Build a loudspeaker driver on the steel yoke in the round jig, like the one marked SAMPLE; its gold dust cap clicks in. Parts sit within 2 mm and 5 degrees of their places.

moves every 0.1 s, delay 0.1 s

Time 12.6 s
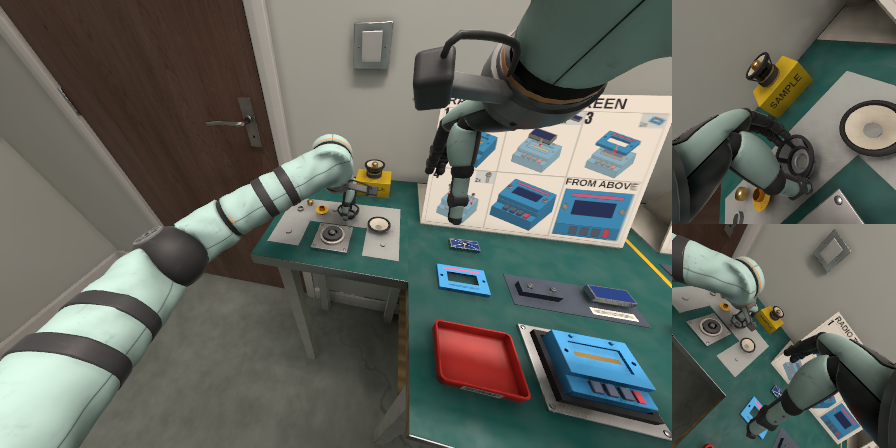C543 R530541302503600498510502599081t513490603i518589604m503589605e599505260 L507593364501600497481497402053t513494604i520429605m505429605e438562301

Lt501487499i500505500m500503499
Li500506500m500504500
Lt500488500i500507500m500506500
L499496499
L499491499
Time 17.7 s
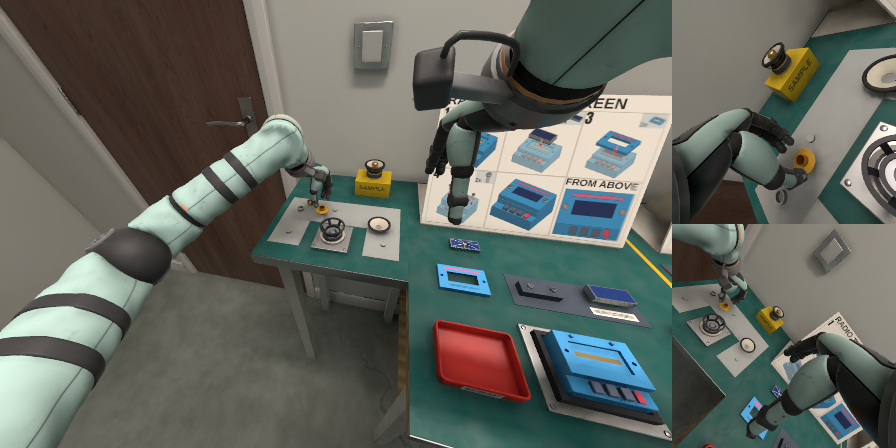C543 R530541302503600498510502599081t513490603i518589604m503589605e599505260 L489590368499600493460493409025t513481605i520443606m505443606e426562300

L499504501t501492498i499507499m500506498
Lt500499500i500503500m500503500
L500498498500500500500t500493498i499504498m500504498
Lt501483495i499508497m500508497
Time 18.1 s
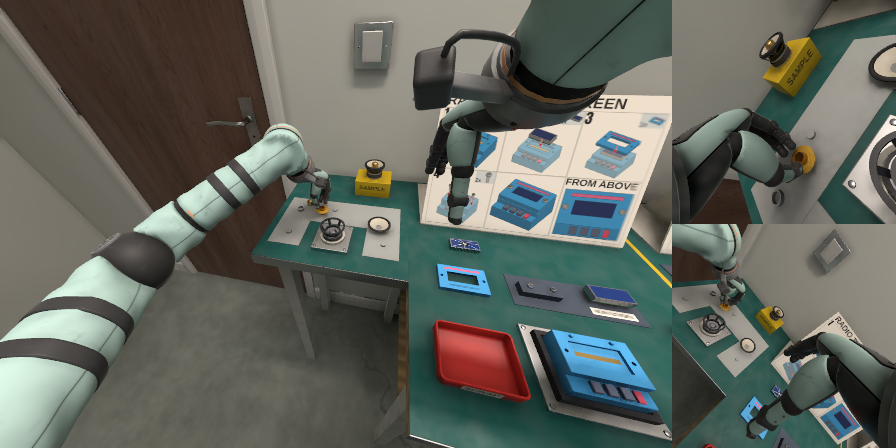C543 R530541302503600498510502599081t513490603i518589604m503589605e599505260 L489591368499600493460494409015t513475604i520448605m505447605e426563300

L500499499t500500501i500498500m500499500
L501502498
L502505498t499509503
L501505498
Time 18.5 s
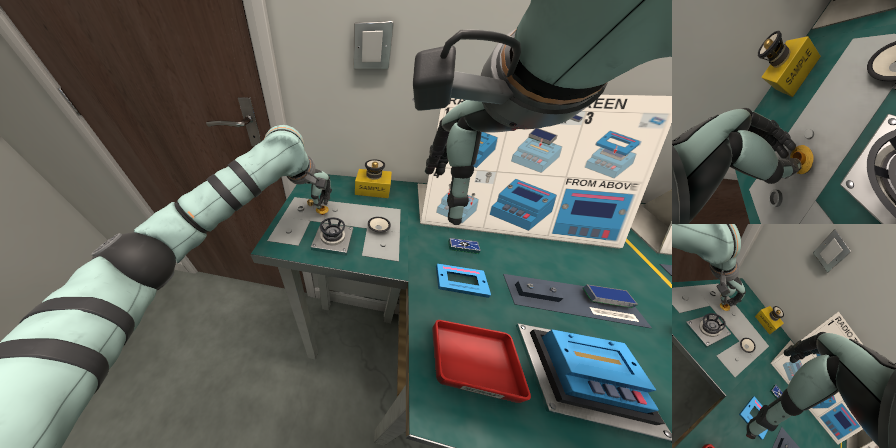C543 R530541302503600498510502599081t513490603i518589604m503589605e599505260 L490593368499600493460494408014t513474605i520447605m505447605e426563300

L501504498
hold
L500499499
hold
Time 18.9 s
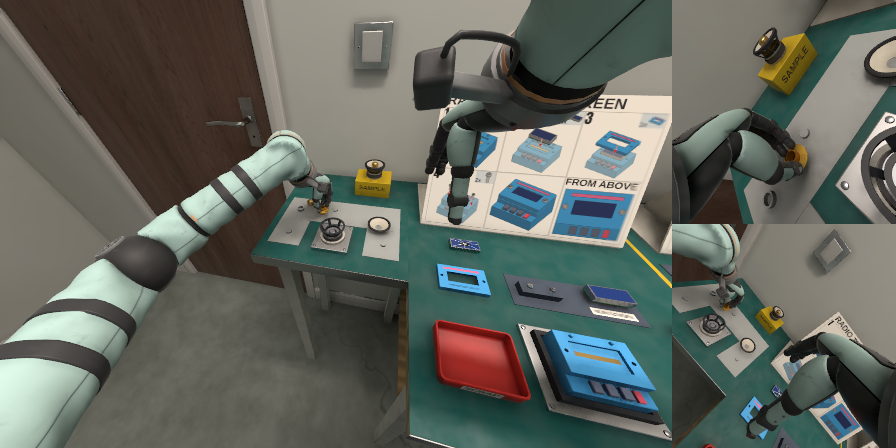C543 R530541302503600498510502599081t513490603i518589604m503589605e599505261 L490594368499600493460494409016t513475605i520446605m505447605e426564300

hold
Lt500493499i500504500m500504500
hold
L500498499t500498499i500504500m500504500
Lt500497499i499500500m500501500
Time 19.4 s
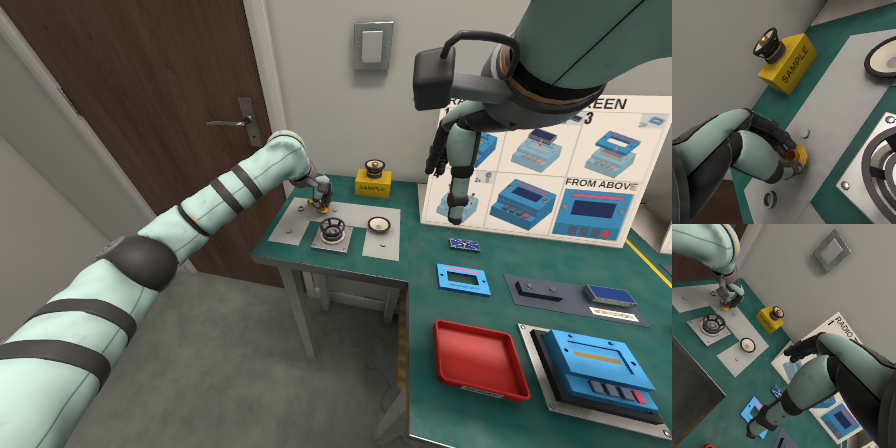C543 R530541302503600498510502599081t513490603i518589604m503589605e599505261 L490594368499600493460494408013t512474605i520448605m505448605e426564300

L500500499i500499500
Lm500499500
hold
L500498499
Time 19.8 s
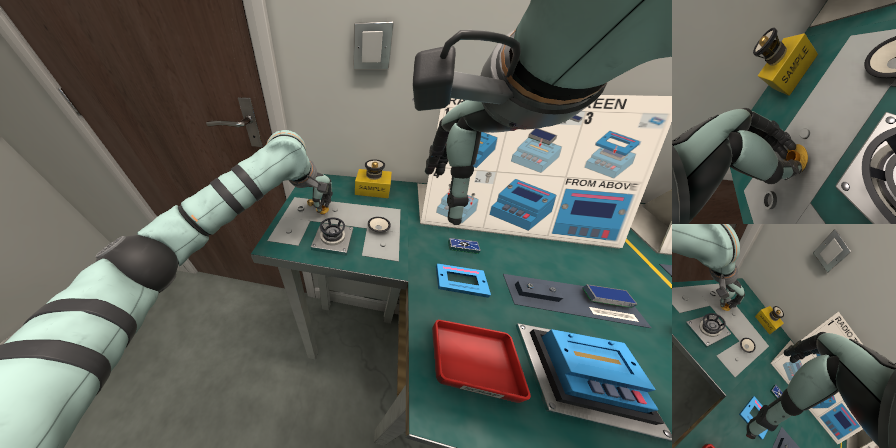C543 R530541302503600498510502599081t513490603i518589604m503589605e599505261 L490594368499600493460494409011t512473604i520448605m505449605e426564300

L500495498
L500492498
L499486498i500501500
L500481497
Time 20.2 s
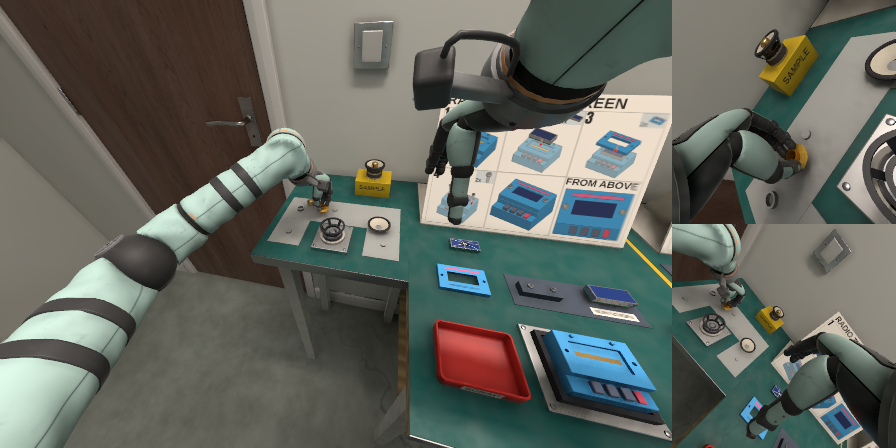C543 R530541302503600498510502599081t513490603i518589604m503589605e599505260 L490592368499600493460493408012t512472604i520448605m505448605e426563300

L502473493
L504468488
L506470479
L507474469m500501499
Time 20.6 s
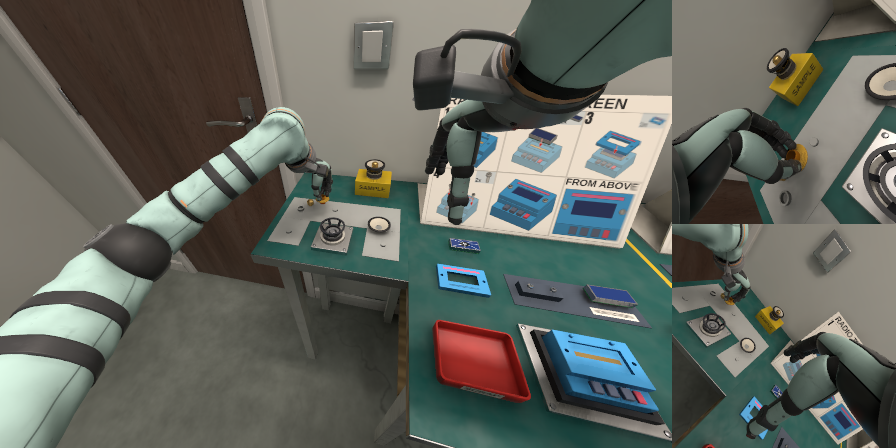C543 R530541302503600498510502599081t513490603i518589604m503589605e599505260 L491580364499600494460494408012t512472604i520448606m505448605e425557300

L509484463501499500500
L510495461
L509508464
L508518469e495515497
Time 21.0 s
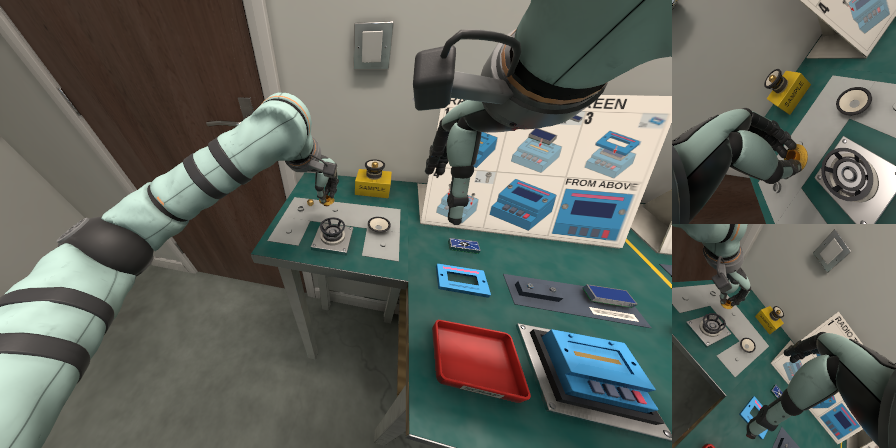C543 R530541302503600498510502599081t513490603i518589604m503589605e599505261 L495576349499600496461496408011t512472604i520448606m505448605e420556299

L504522481
L501521492
L500513497
L500503498500500499500
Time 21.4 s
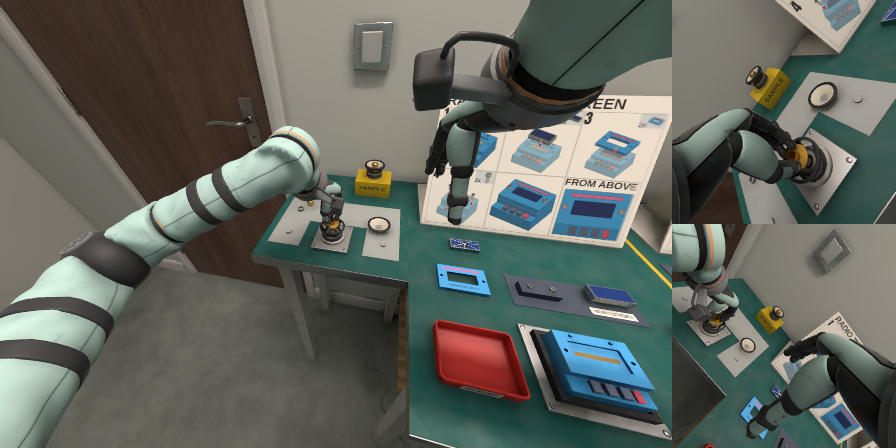C543 R530542302503600498510502599081t513490603i518589604m503589605e599505261 L497586342499600495461495408011t512472604i520448606m505448605e419562298

hold
hold
L501502500
L501505501
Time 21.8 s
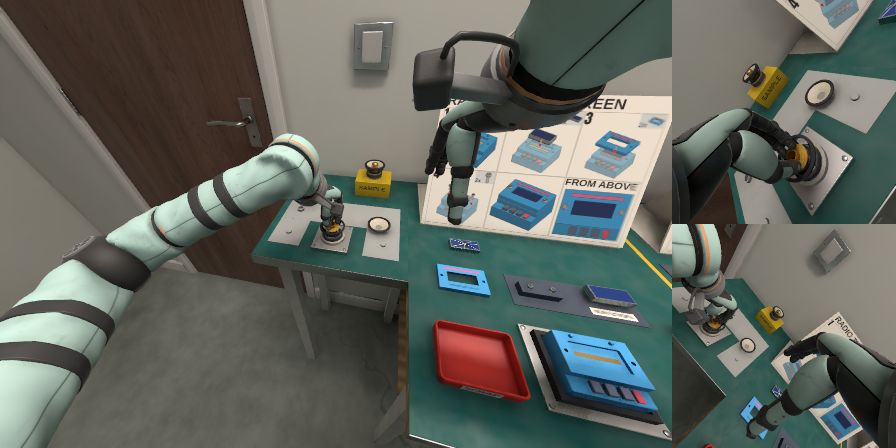C543 R530541302503600498510502599081t513490603i518589604m503589605e599505261 L497586342500600495461495408011t512472604i520448606m505448605e419562298

hold
L500500499
hold
hold
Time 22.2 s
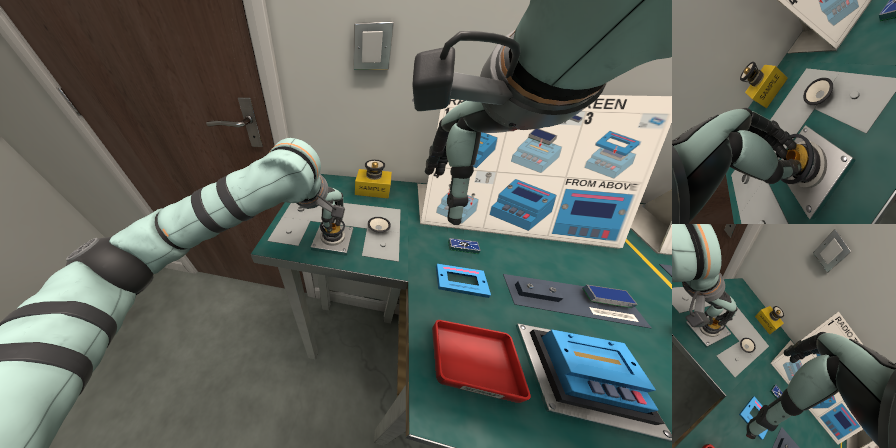C543 R530541302503600498510502599081t513490603i518589604m503589605e599505261 L497588343500600495461495408011t512472604i520448606m505449605e419563298

hold
Lt500499500
L500498499t500501500i500499500m500499500
L500493500
L500488500
L500485499
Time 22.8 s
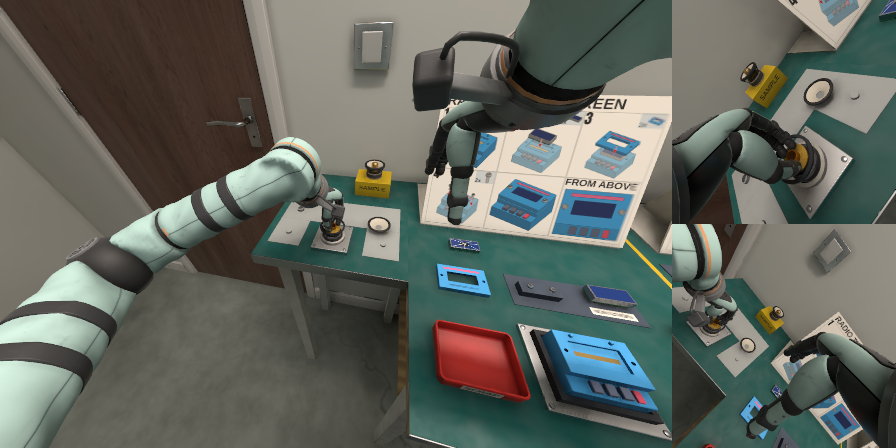C543 R530542302503600498510502599081t513490603i518589604m503589605e599505261 L497586343500600495461495408013t512473604i520447606m505448605e419562298

L500484499t500501500i500499500
L500489499
Li499500500
Li500501500
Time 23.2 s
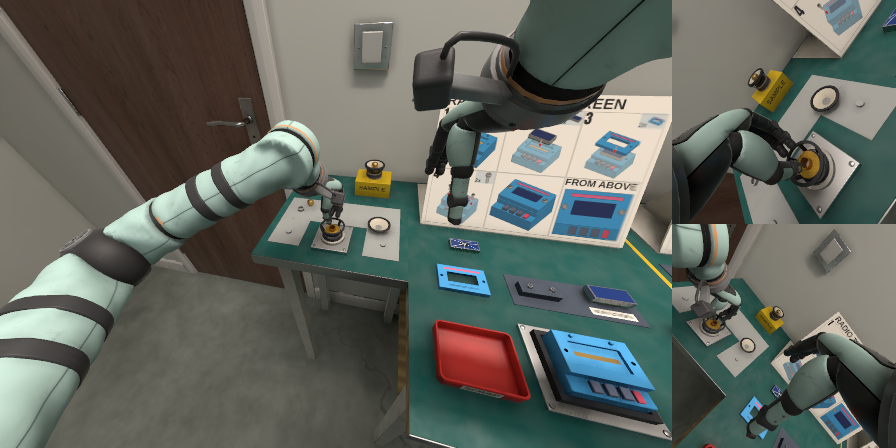C543 R530542302503600498510502599081t513490603i518589604m503589605e599505261 L497581343500600495461495408014t512474604i520446606m505448605e419559299

hold
L502498499t501503500i500498500m500497501
L512495502t501509500i500492500m500491501
L525492506501500500500t500514500i500486500m500486500
L535496509502500500500t500517500i500483500m500483500
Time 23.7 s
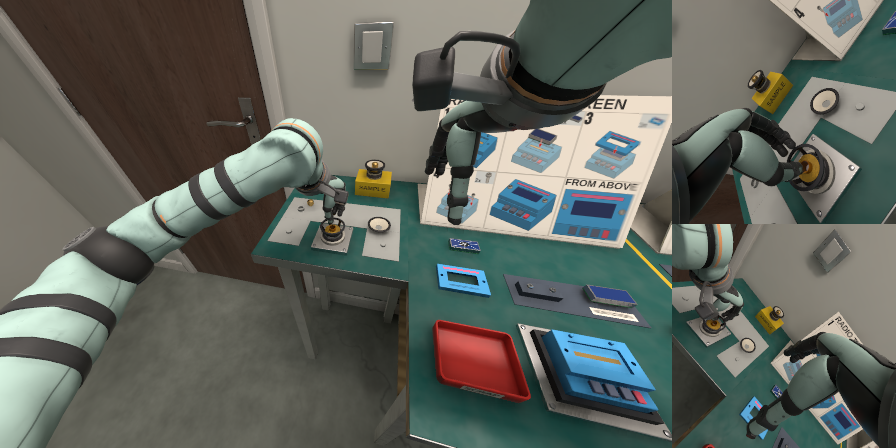C543 R530541302503600498510502599081t513490603i518589604m503589605e599505261 L501580344500600495461495408024t513479604i520443606m505442606e425558300

L542503511502501499500t500517500i500483500m500483500
L543510513502501499500m500489500
L539517513503500499500
L528523509
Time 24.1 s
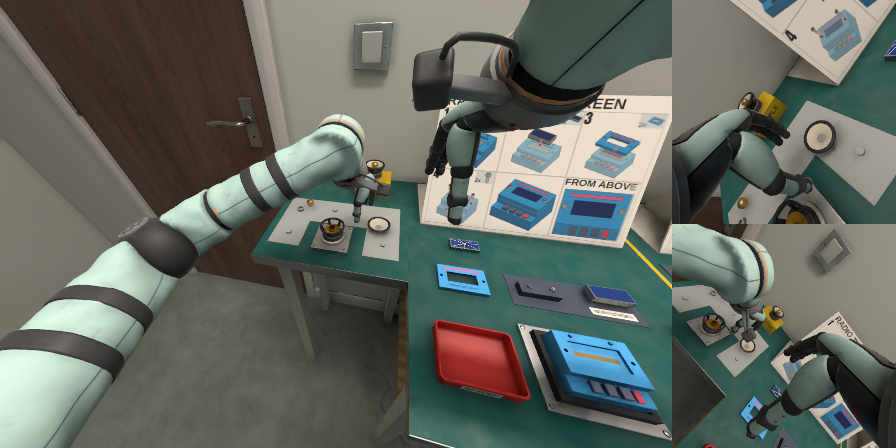C543 R530542302503600498510502599081t513490603i518589604m503589605e599505261 L519583350500600497460497408060t513497605i520424606m505424606e443559302

L516526504
L506517501
L501504500501500499500
hold
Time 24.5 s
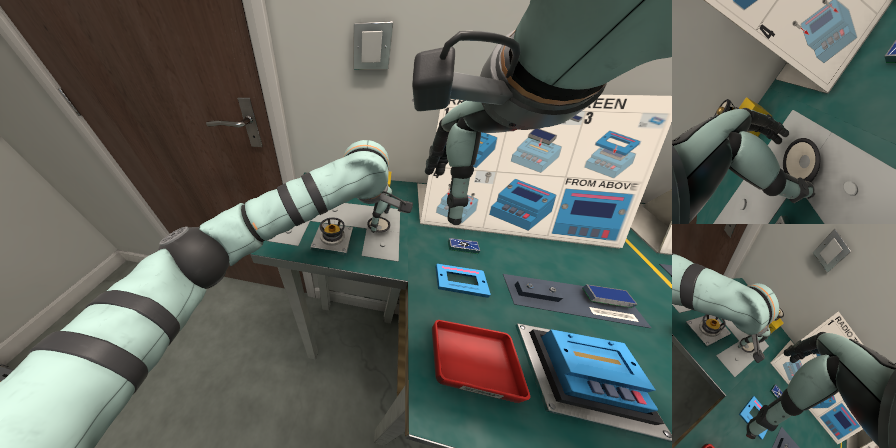C543 R530541302503600498510502599081t513490603i518589604m503589605e599505260 L526592352501600498460499408062t513498604i520423606m505424605e447563301

hold
L499503499
L499507499
L499507499
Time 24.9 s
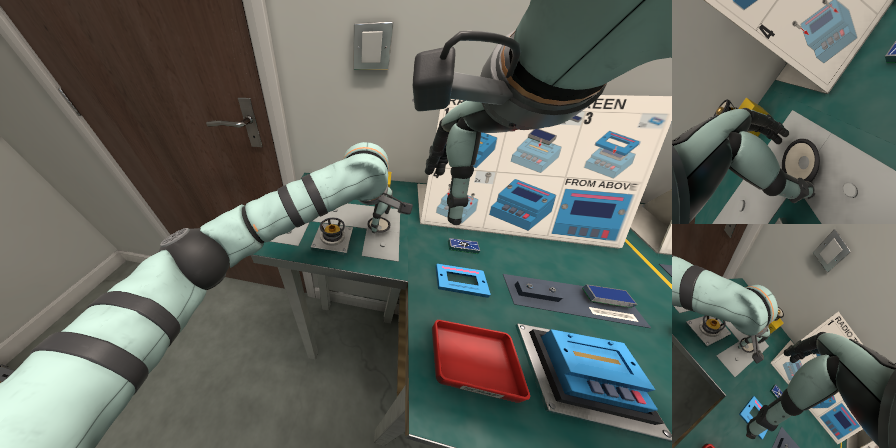C543 R530542302503600498510502599081t513490603i518589604m503589605e599505261 L526594352501600498460499408062t513498604i520423606m505424605e446564301

L499505498
hold
L499499499
hold
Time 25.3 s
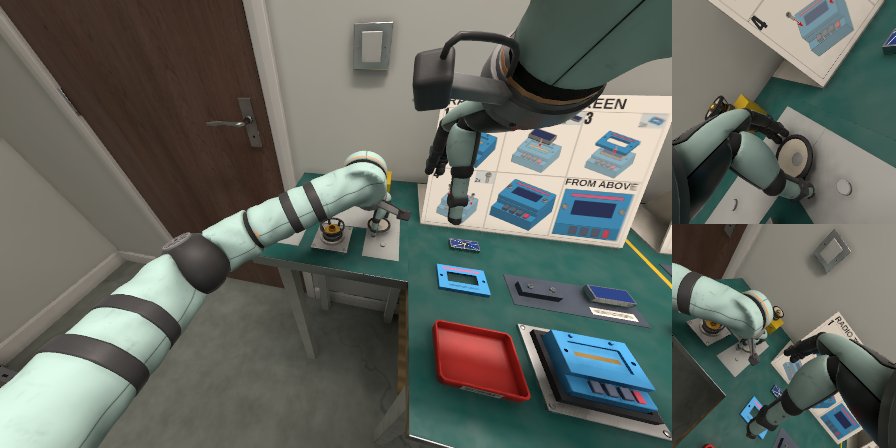C543 R530541302503600498510502599081t513490603i518589604m503589605e599505261 L526596352501600498460499408062t513498604i520423606m505424605e446565301

hold
Lt500497500i500501500m500503500
Lt500495500i500504500m500505500
Lt500495500
Lt500495500i500504500m500505500
Lt500495500i500504500m500505500
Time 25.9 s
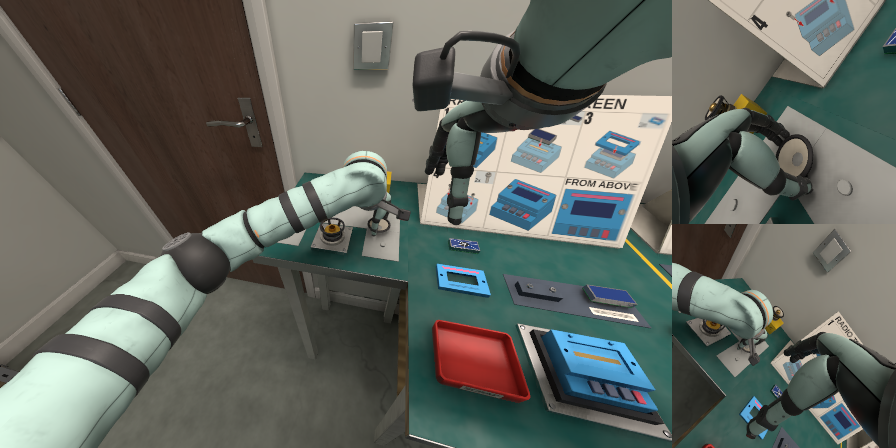C543 R530542302503600498510502599081t513490603i518589604m503589605e599505261 L526596352501600498460499408054t513494604i520427606m505428605e446565301

Lt500501500i500504500m500500499
Lt499500500i500499500m500501500
Lt500498500
hold
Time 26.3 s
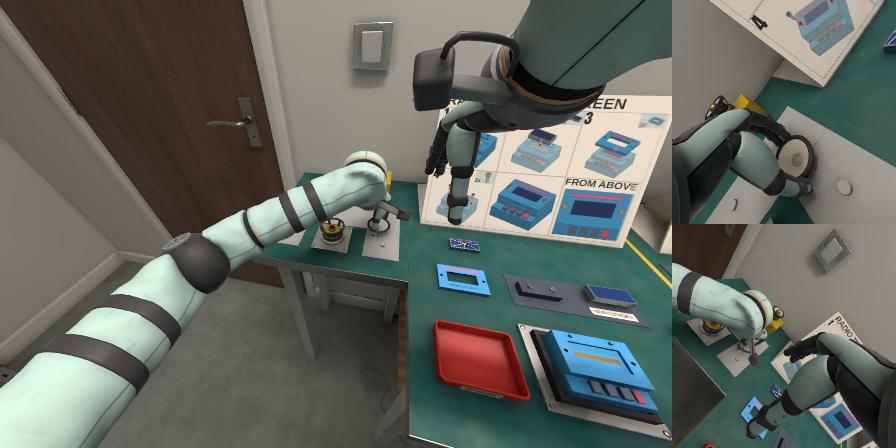C543 R530542302503600498510502599081t513490603i518589604m503589605e599505261 L526596352501600498460499408054t513495604i520428606m505429605e446565301

L499496499
L499492499
L498485498i500501500
L495478497
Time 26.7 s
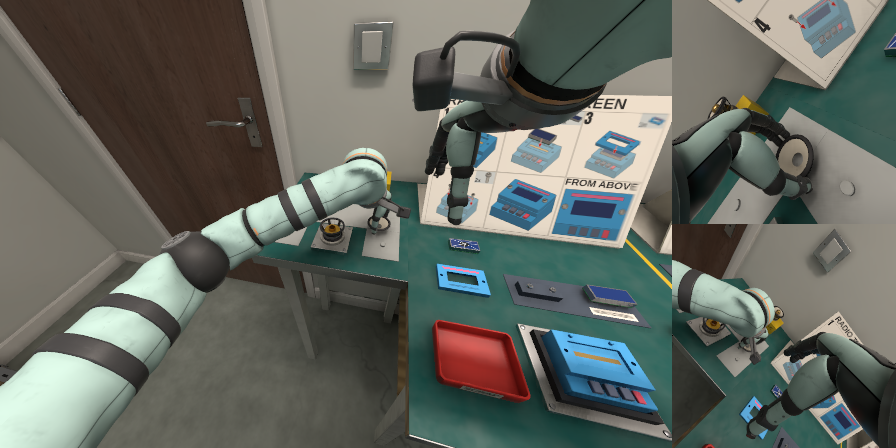C543 R530542302503600498510502599081t513490603i518589604m503589605e599505260 L525593352501600499460499408054t513494604i520427606m505428606e446563301

L486472494500499500500
L476470491
L467475488500499500500
L461482486
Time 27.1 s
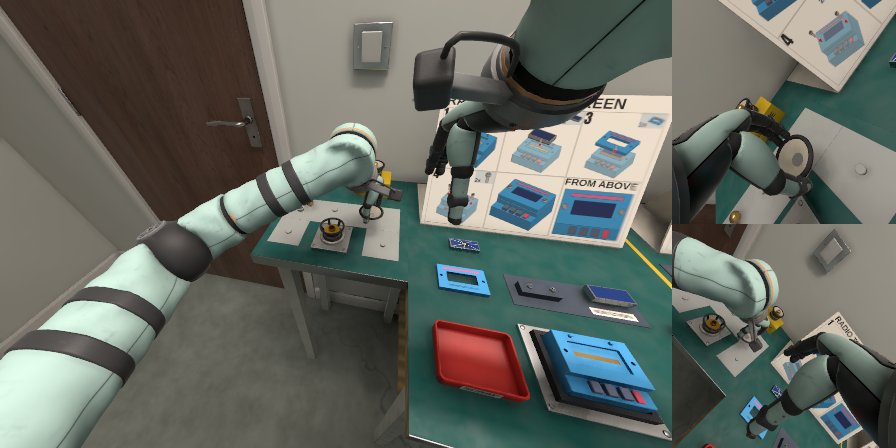C543 R530542302503600498510502599081t513490603i518589604m503589605e599505261 L516582349502600499462500408053t513494604i520428606m505428606e437559302

L458492486499499500500
L459500487
L469508489499499501500
L481513492
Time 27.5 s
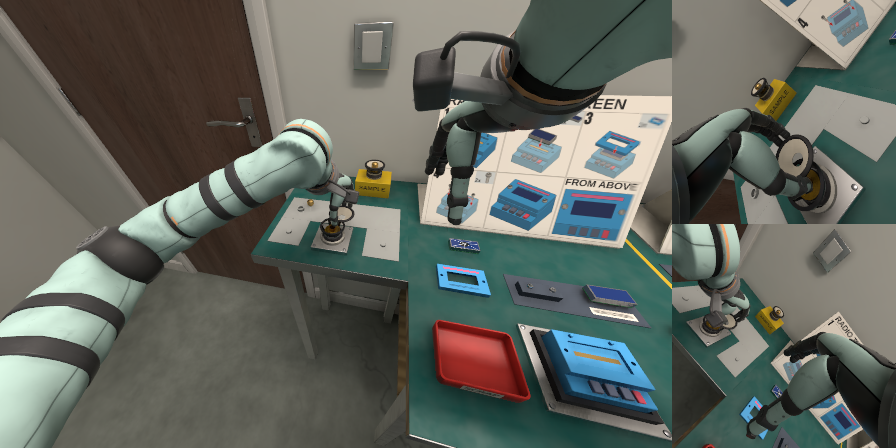C543 R530541302503600498510502599081t513490603i518589604m503589605e599505261 L500582344502600499463500407053t513494604i520428606m505428606e421560299

L491509496
L497502498
hold
hold
L500501499
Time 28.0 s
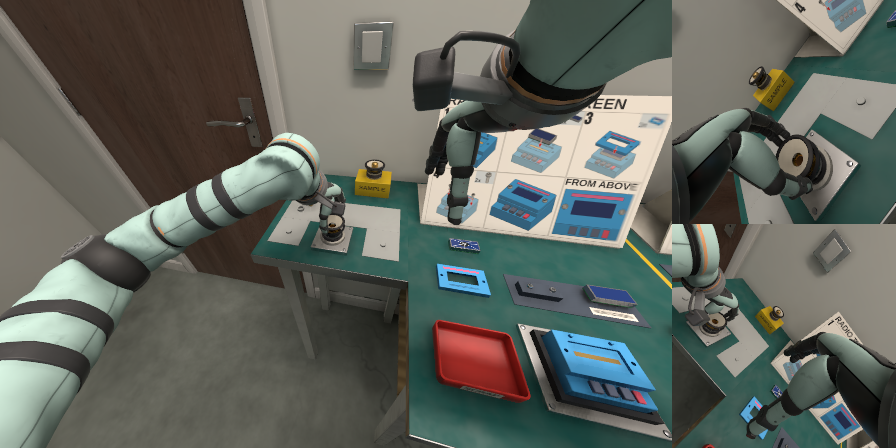C543 R530542302503600498510502599081t513490603i518589604m503589605e599505261 L497584343501600499463499407053t513494604i520428606m505428606e418562298

L499504500
L499504500
L499503499
hold
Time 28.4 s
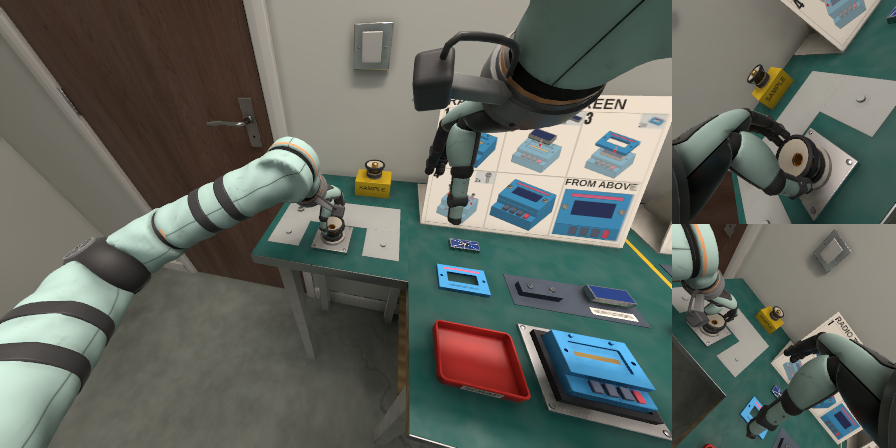C543 R530542302503600498510502599081t513490603i518589604m503589605e599505261 L497586343501600498463499407053t513494604i520428606m505428606e418563298

L500499498
hold
L500499499
Lt500499500
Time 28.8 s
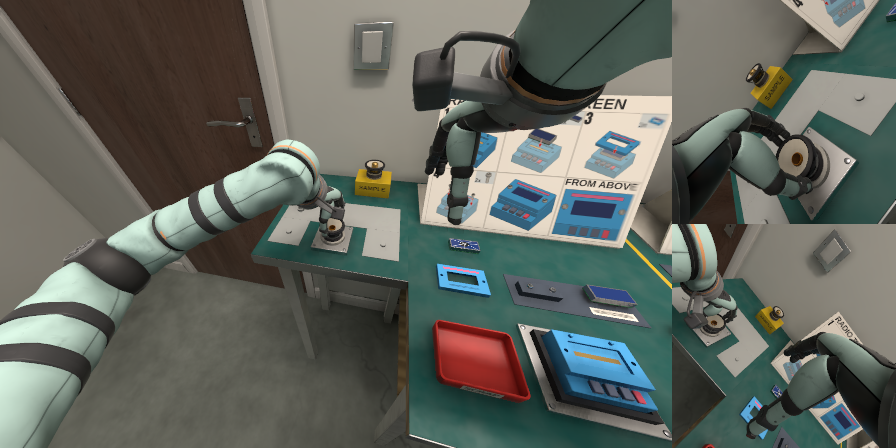C543 R530542302503600498510502599081t513490603i518589604m503589605e599505261 L497587343501600498463499407053t513494604i520428606m505428606e418563298

Lm500501500
Lt500501500i500499500m500499500
Lt500502500i500498500m500498500
Lt500502500i500497500m500497500
Lt500503500i500497500m500497500
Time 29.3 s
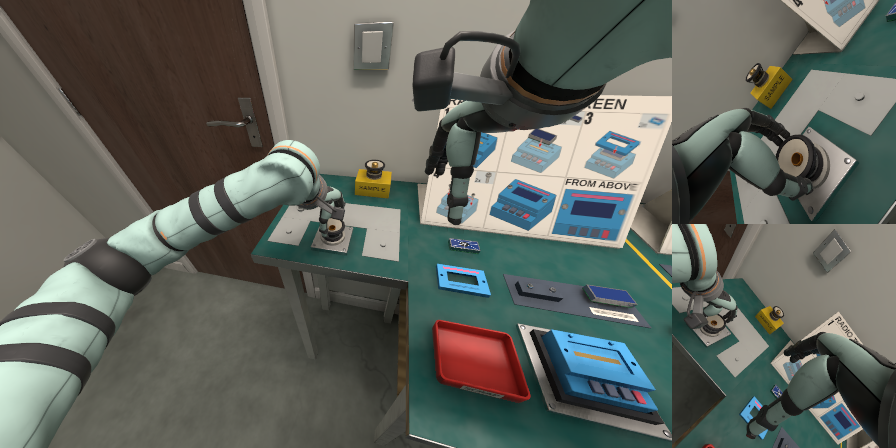C543 R530542302503600498510502599081t513490603i518589604m503589605e599505261 L497587343501600498463499407056t513495604i520426606m505427606e418563298

Lt500507500i500493500m500493500
Li500495500
hold
Li500499500
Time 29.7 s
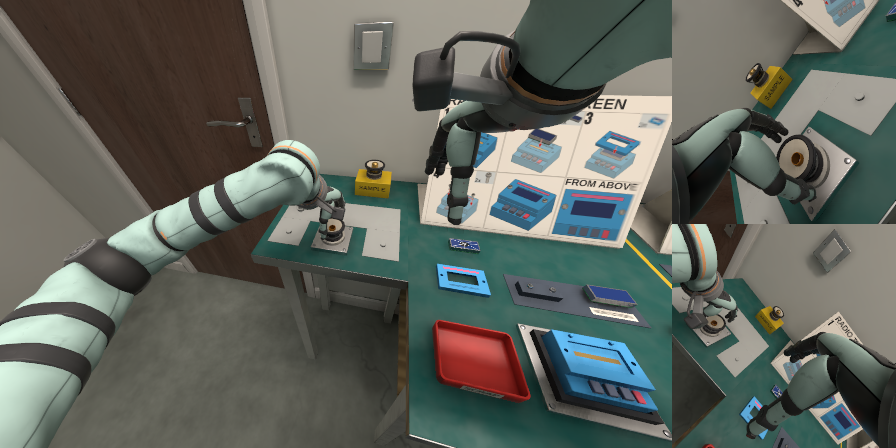C543 R530542302503600498510502599081t513490603i518589604m503589605e599505261 L497587343501600498463499407069t513502604i520420606m505420606e418563298

L500497499
L500493499
L500489498
L499486498
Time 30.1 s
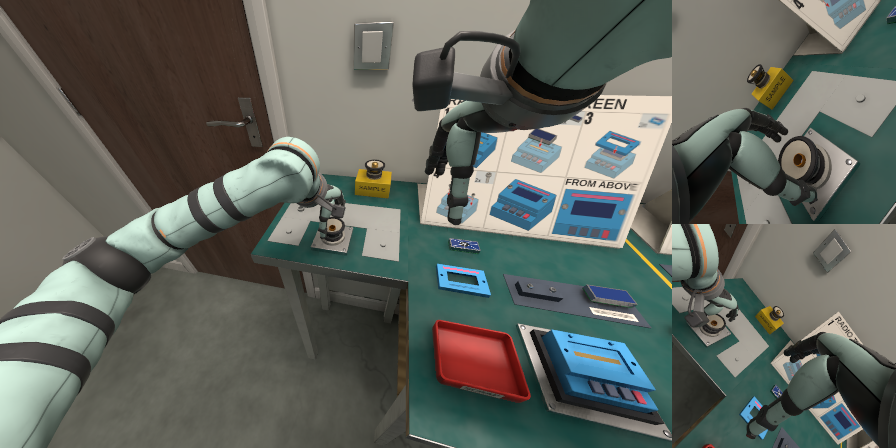C543 R530542302503600498510502599081t513490603i518589604m503589605e599505261 L497585343501600498463499407070t513502604i520420606m505420606e418562298

L499485499
L499490499
hold
L500498499
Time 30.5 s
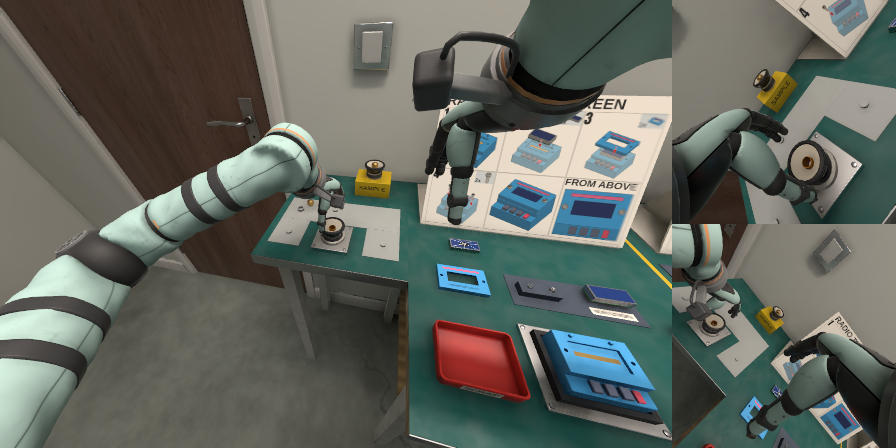C543 R530542302503600498510502599081t513490603i518589604m503589605e599505261 L497581343501600498463499407070t513502604i520420606m505420606e418560298

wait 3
L495496509t500494500i500504500m500505500
L490493521500499500500t500488500i500510500m500511500
L485495530t500488500i500510500m500511500
L483497536500499500500t500488500i500510500m500512500
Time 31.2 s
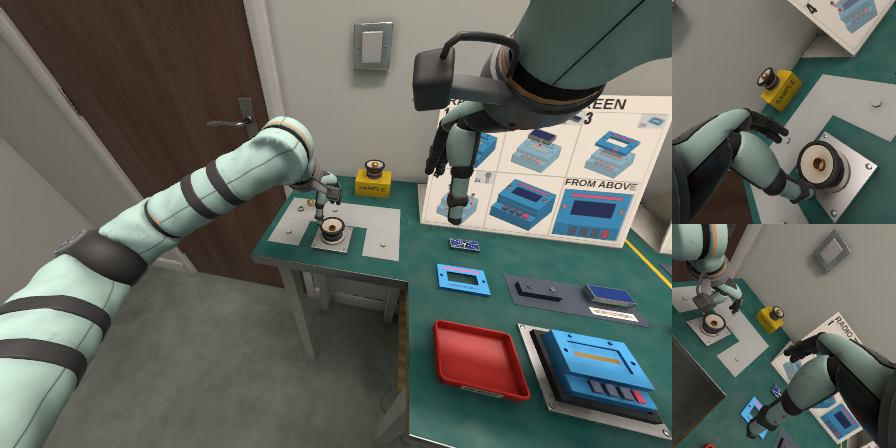C543 R530541302503600498510502599081t513490603i518589604m503589605e599505261 L494580350501600498464499407056t513495605i520426606m505427606e419559299

L482501538500498500500t500489500i500510500m500512500
L482505537t500489500i500511500m500512500
L482509537500499500500t500491500i500506500m500506500
L483513535t500497500i500507500m500504500
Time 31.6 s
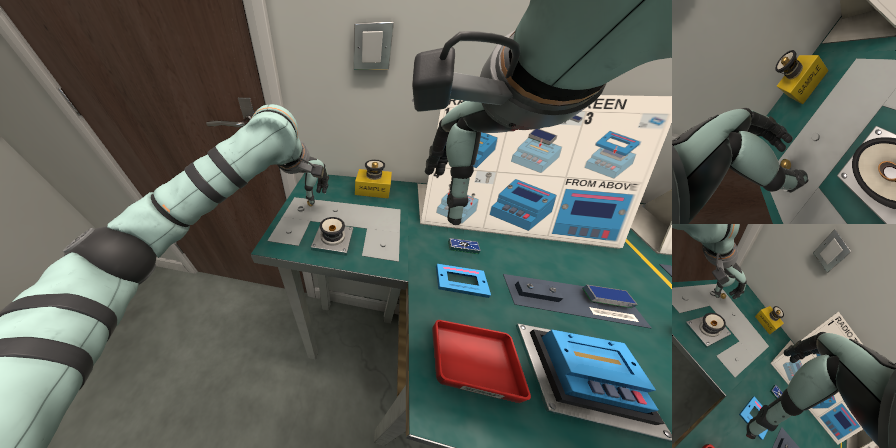C543 R530542302503600498510502599081t513490603i518589604m503589605e599505260 L486581367502600496465497406030t513482605i520438606m505441606e423559300

L488520525501499501500t500497500
L493523515t501493498i499507498m500505498
L497515507501499500500t500499500i500501500m500501500
hold
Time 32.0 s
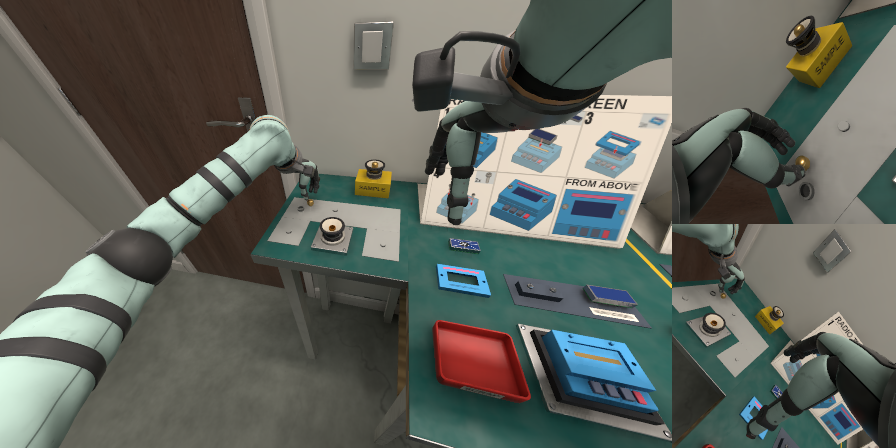C543 R530541302503600498510502599081t513490603i518589604m503589605e599505260 L481590377501600496466496406019t513476604i520445605m505445605e426562300

L500499498t499502501
Lm500499500
hold
L499504499
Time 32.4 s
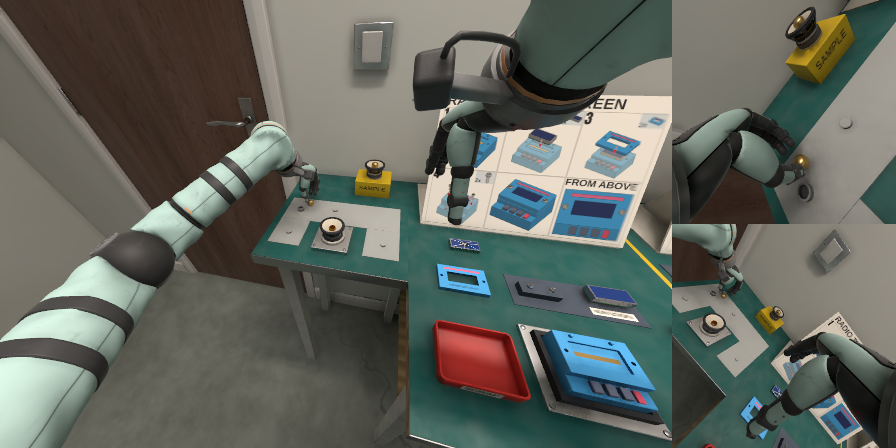C543 R530541302503600498510502599081t513490603i518589604m503589605e599505261 L481591377501600496467497406022t512478605i520443606m505444606e426562300

L498509499
L498510498
L499507498
L499503498
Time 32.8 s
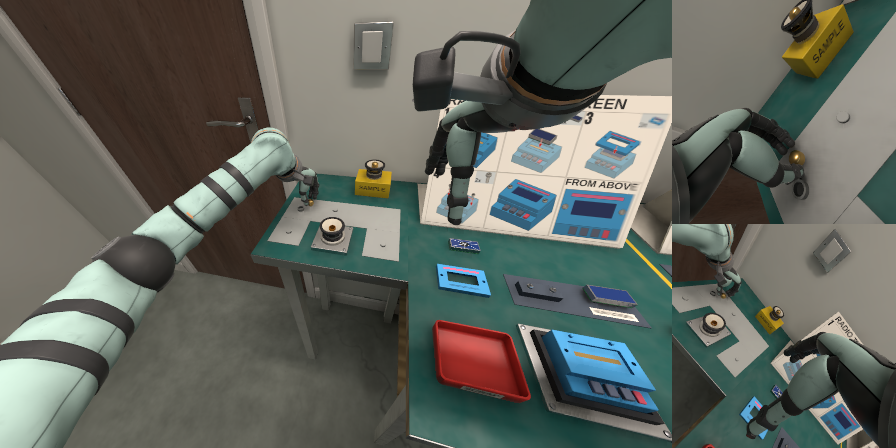C543 R530541302503600498510502599081t513490603i518589604m503589605e599505260 L481595377501600497467497406022t512478605i520443606m505443605e425565299

hold
hold
Lt500496500i500505500m500503500
Lt500494500i500507500m500505500
Lt500494500i500508500m500505500
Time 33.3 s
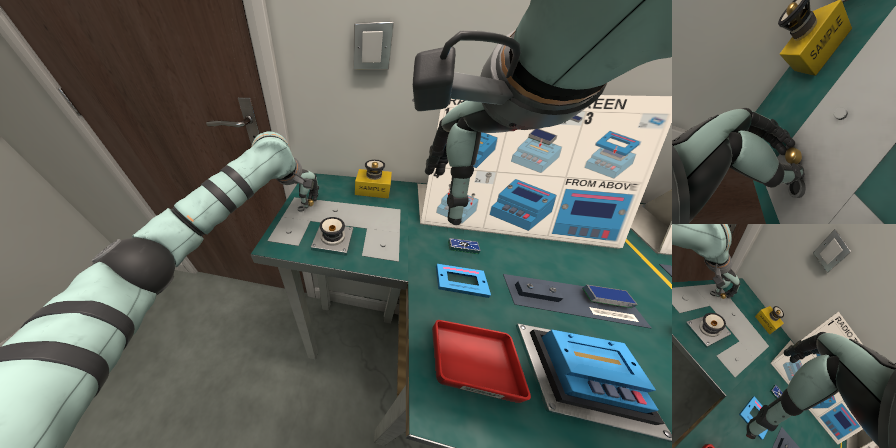C543 R530541302503600498510502599081t513490603i518589604m503589605e599505260 L481596377501600497467497406019t512476605i520445606m505445605e425565299

Lt500494500i500508499m500506500
Lt500500499i499502499m500506500
Lt501497499i499503499m500502500
Lt501494499i499505499m500501499
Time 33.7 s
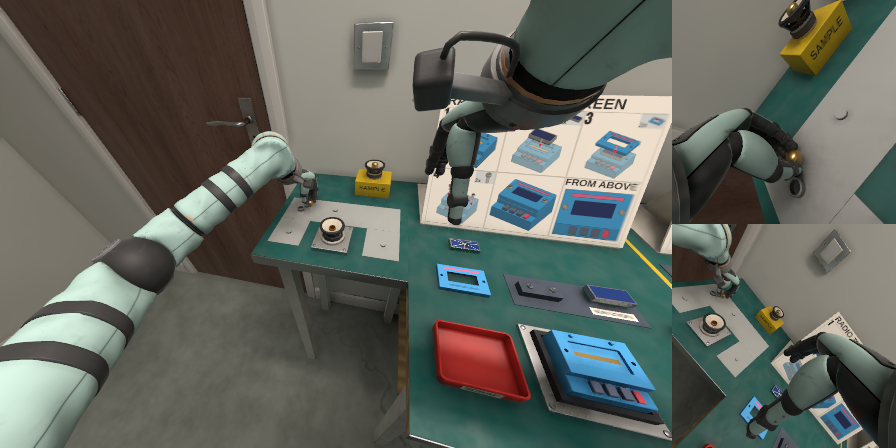C543 R530541302503600498510502599081t513490603i518589604m503589605e599505261 L481596377501600497467497406013t512476605i521449606m506450606e425565299

L500497499t501493499m500500499
L500494499
L500488498
L500482497
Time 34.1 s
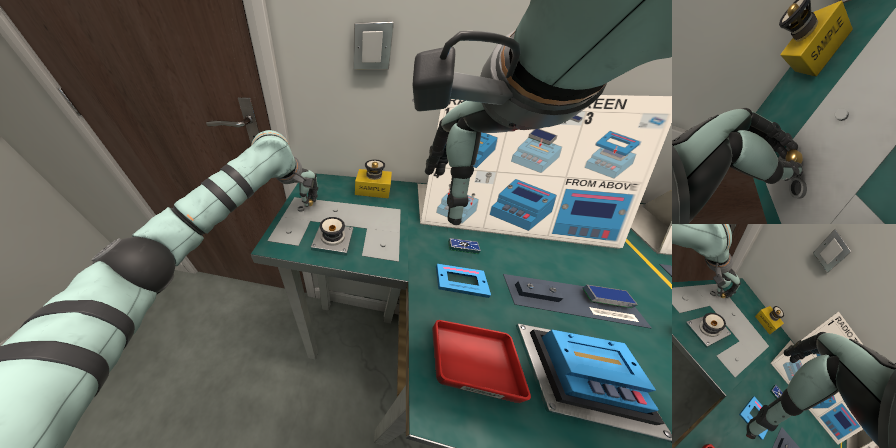C543 R530541302503600498510502599081t513490603i518589604m503589605e599505260 L481594377501600496467497406013t512475605i521450607m506449606e425564299

L502474492
L505468487
L510469479
L514472473
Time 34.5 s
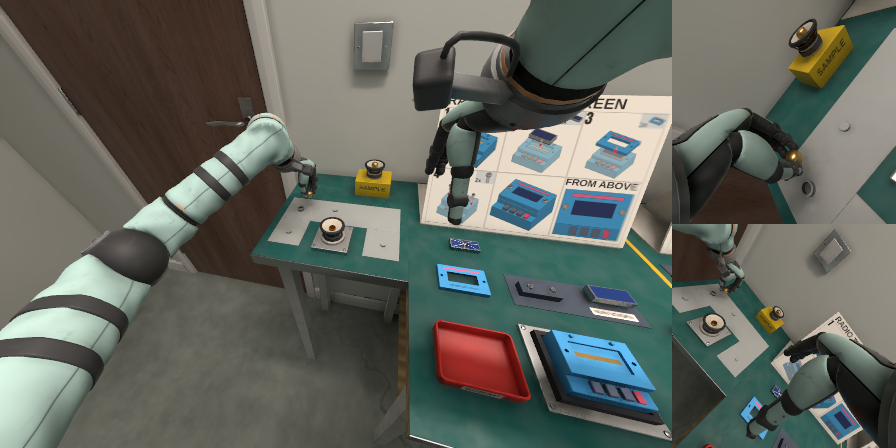C543 R530541302503600498510502599081t513490603i518589604m503589605e599505260 L482583373501600497467497406013t512475605i521450607m506449606e423559300

L515479468
L516485464500501500500
L518493463
L517500464
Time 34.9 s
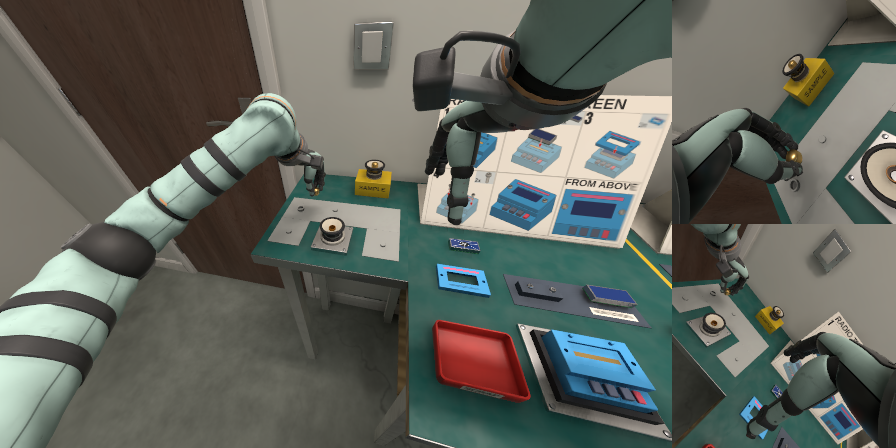C543 R530541302503600498510502599081t513490603i518589604m503589605e599505261 L489576359501600498466498406013t512475605i521450607m506449606e420557299

L516508465
L513515468
L508519478
L505518487
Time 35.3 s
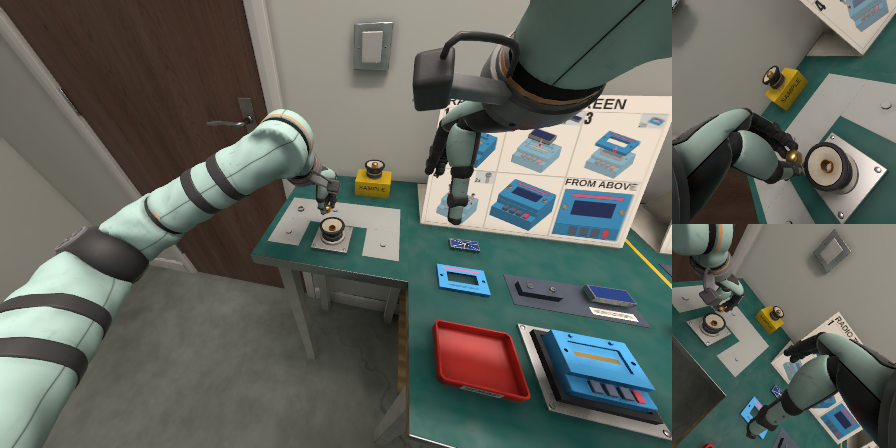C543 R530542302503600498510502599081t513490603i518589604m503589605e599505261 L496581345501600498466498406013t512475605i521450607m506449606e418560298

L502511494
L500502498499501500500
L500499499
hold
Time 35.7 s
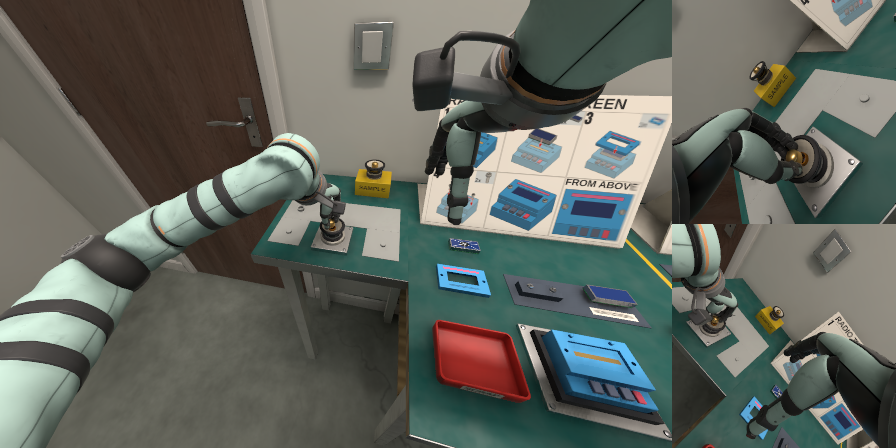C543 R530541302503600498510502599081t513490603i518589604m503589605e599505261 L496585343501600497465497406013t512475605i521450607m506449606e418562298

hold
hold
L502500499
L503502499
L502501499
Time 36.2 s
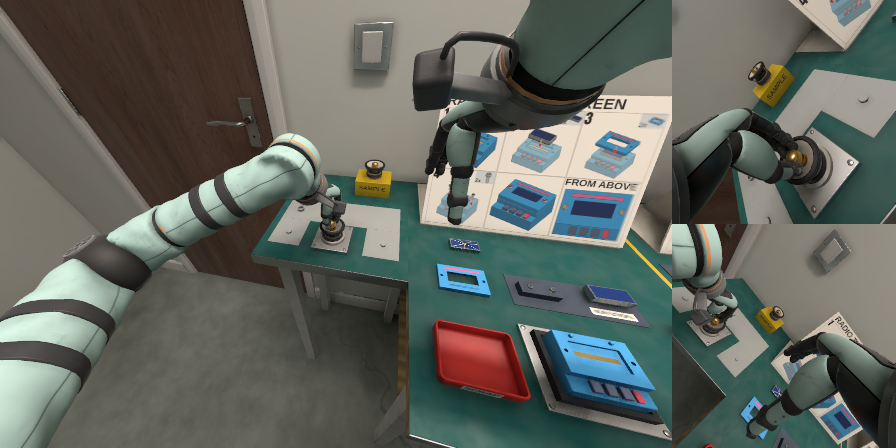C543 R530542302503600498510502599081t513490603i518589604m503589605e599505261 L497586343501600497465497406013t512475605i521450607m506449606e419562298

hold
hold
Lt502494498
hold
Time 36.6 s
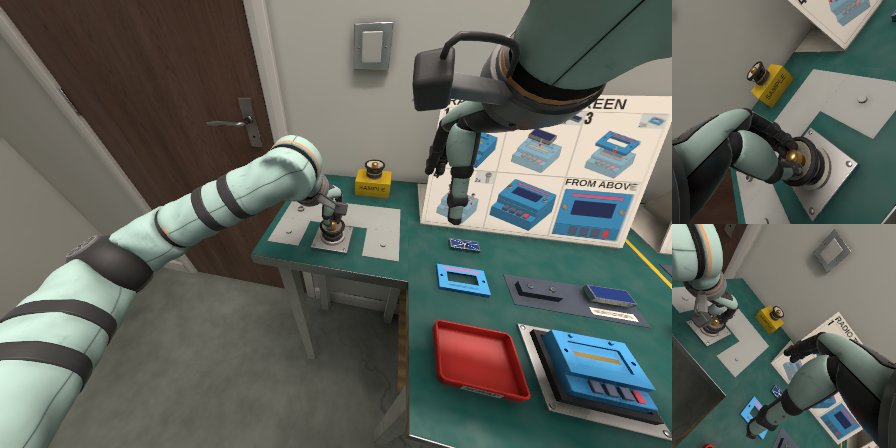C543 R530541302503600498510502599081t513490603i518589604m503589605e599505261 L497586343501600497465497406013t512475605i521450607m506449606e419562298

hold
L500499499t501497500i499502500
L501500499t500500501i500500499m500499500
Lt500501500i500499500
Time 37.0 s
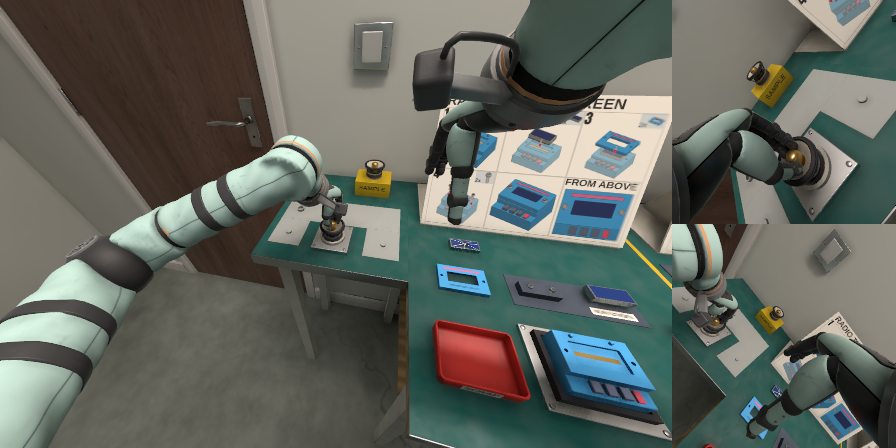C543 R530541302503600498510502599081t513490603i518589604m503589605e599505261 L498586344501600497465497406012t512475605i521450607m506449606e419562298

L500499498t500502500i500497500m500498500
L499496499t500504500i500495500m500496500
L499493499t500506500i500493500m500495500
L500489499t500503500m500497500
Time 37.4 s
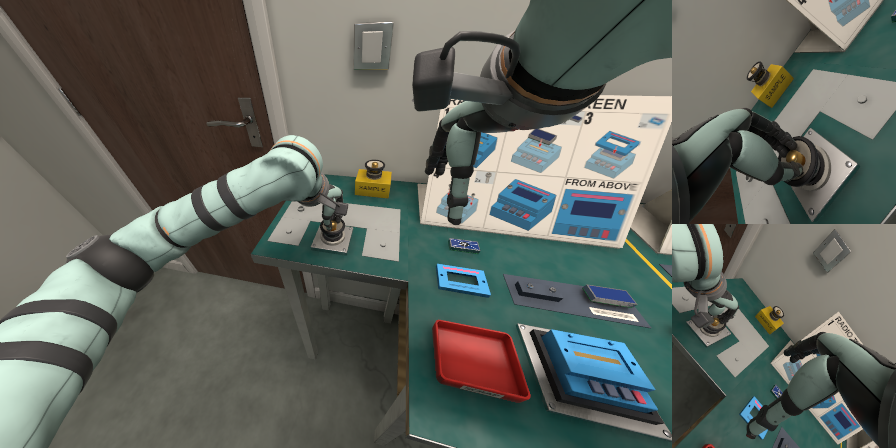C543 R530542302503600498510502599081t513490603i518589604m503589605e599505261 L497585343501600497465497406019t512478605i521446606m506446606e419562298

L500485499t500500499i499498500
L500488499t501498499i499500499
L500494498
Lt500499500i500501499
